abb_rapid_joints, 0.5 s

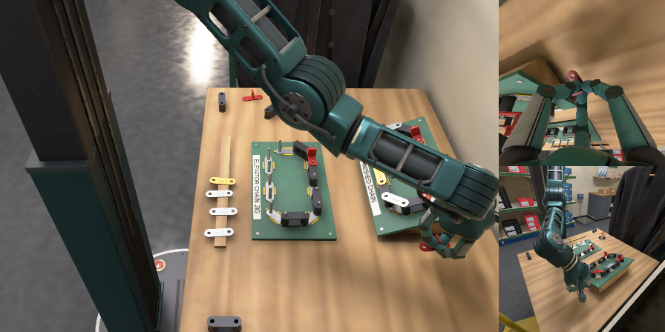R joints 33 44 38 44 -74 104, 573 -218 71, -1 12 -99, -82 -57 -6, 1, tips 0 -9 152, 7 4 152, -7 4 152. Torso joints 805. Base. Camera 190 -681 752, 4 71 -70, 100 -5 1
MoveAbsJ [33.5,44.4,37.7,44.2,-73.7,104.2], vmax, fine, tool0;
g_MoveTo 0.5;
Set_thumb [0.0,-9.4,151.8];
Set_index [6.7,3.9,152.1];
Set_middle [-7.3,4.2,152.0];
Set_torso [804.8];
Set_base [0.0,0.0,0.0];

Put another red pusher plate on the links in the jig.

MoveAbsJ [33.4,45.0,36.2,44.4,-73.1,103.7], vmax, fine, tool0;
g_MoveTo 0.0;
Set_thumb [0.0,0.3,147.3];
Set_index [-5.3,-3.1,145.0];
Set_middle [4.7,-5.8,144.0];
Set_base [-115.0,0.0,0.0];
